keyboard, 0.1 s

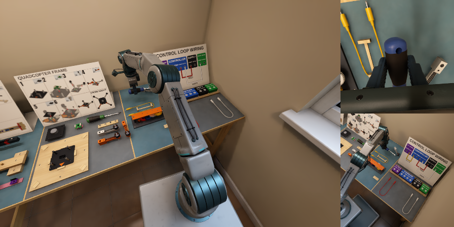R -234 539 680, 0 100 1, -35 -1 94, 33. Base. Camera 643, 0 75 66, 100 0 0

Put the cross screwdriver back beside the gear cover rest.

> f19 x10
